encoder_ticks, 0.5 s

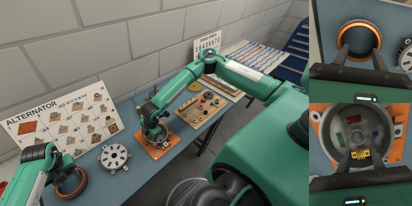R joints 94 -3 -109 94 -88 70 2, 455 143 23, 0 0 -100, -100 -8 0, 46. L joints 94 85 -103 106 -93 81 25, 473 540 62, 0 0 -100, 7 -100 0, 56. Torso joints 643. Base. Camera 112 369 700, 57 -41 -71, -58 -82 1
3117,2013,807,3119,1051,2847,2066,46,3114,3021,872,3254,994,2967,2331,56,643,0,0,2048

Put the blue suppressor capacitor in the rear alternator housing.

3168,2092,835,3209,1079,2870,2170,46,3115,3020,873,3255,994,2968,2332,56,643,0,0,2048
